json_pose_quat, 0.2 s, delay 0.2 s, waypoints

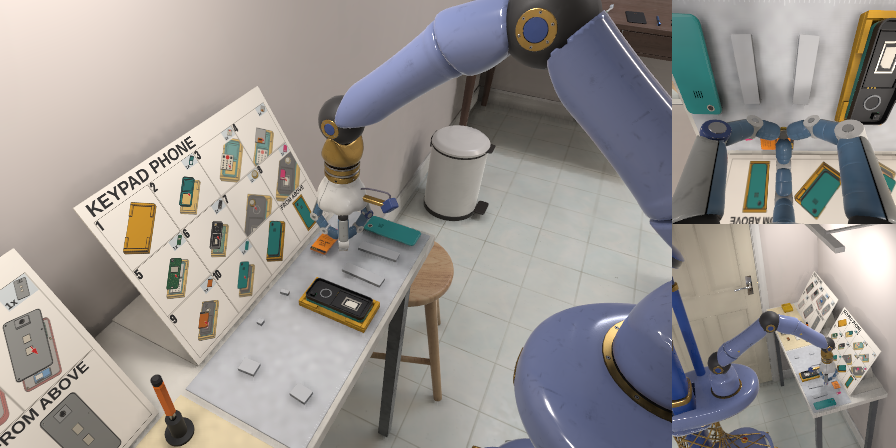R 581 -80 850, 0 0 -100, 49 87 0, 10, tips 0 -14 132, 11 6 132, -12 6 132. Base. Camera 264 512 1467, 37 -66 -65, -88 -48 -1
{"arm": {"position": [0.581, -0.080, 0.850], "rotation": [0.000, -0.253, -0.967, -0.001], "gripper": 0.010, "thumb": [0.000, -0.014, 0.132], "index": [0.011, 0.006, 0.132], "middle": [-0.012, 0.006, 0.132]}, "base": [0.000, 0.000, 0.000]}

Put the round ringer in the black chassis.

{"arm": {"position": [0.570, -0.040, 0.850], "rotation": [-0.003, -0.261, -0.965, -0.001], "gripper": 0.000, "thumb": [0.000, -0.011, 0.130], "index": [0.007, 0.004, 0.130], "middle": [-0.007, 0.004, 0.130]}}
